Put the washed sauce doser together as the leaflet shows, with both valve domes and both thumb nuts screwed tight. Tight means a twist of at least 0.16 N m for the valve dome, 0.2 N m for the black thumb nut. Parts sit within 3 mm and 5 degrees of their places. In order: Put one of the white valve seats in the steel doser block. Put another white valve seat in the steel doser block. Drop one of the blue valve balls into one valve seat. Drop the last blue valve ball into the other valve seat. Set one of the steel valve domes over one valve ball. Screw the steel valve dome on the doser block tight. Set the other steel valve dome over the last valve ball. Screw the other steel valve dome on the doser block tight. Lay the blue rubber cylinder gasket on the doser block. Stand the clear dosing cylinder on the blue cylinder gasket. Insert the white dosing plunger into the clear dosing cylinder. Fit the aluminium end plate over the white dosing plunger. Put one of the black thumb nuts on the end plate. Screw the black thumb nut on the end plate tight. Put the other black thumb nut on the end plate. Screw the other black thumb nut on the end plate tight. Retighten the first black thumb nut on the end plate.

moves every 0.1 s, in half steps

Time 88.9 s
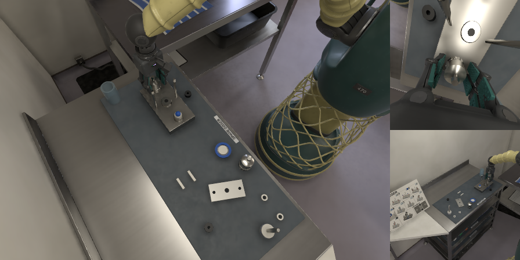C565 R464669378500600500432500426052e564546395

R502500500500392500500
R500500500500394500500
R500498500500394500500
R502498500500394498500
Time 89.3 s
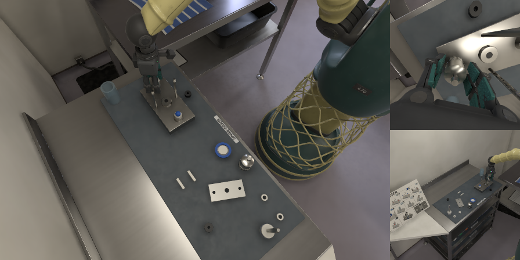C565 R464669378500600501506501400052e558544413

R502498500500394498500
R500500500498394500500
R500500500498394500500
R502498500500394500500
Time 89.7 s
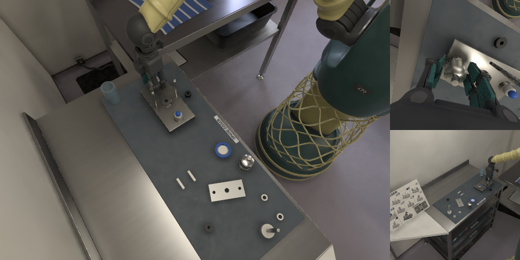C565 R464669378500600500576500435052e551547431

R502498498500394500500
R502500498500394500500
R502500500500398500500
R502500500500422500500
